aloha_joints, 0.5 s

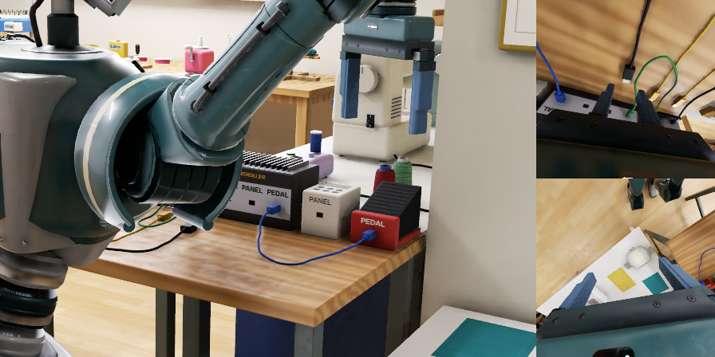R joints -7 132 37 114 -42 93 -138, 324 -262 332, 0 0 -100, 0 100 0, 110. L joints 109 75 -117 118 -110 75 -102, 439 380 72, 29 18 -94, -53 85 0, 40. Torso joints 383. Base. Camera -414 -1045 501, 57 79 -23, 81 -58 3
[1.903, 1.310, -2.050, 2.060, -1.919, 1.305, -1.781, 0.36, -0.127, 2.298, 0.652, 1.985, -0.730, 1.625, -2.406, 1.00, 0.383, 0.000, 0.000, 0.000]

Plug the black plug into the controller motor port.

[1.819, 1.256, -2.072, 2.033, -1.983, 1.226, -1.721, 0.29, -0.126, 2.297, 0.651, 1.985, -0.731, 1.625, -2.407, 1.00, 0.383, 0.000, 0.000, 0.000]
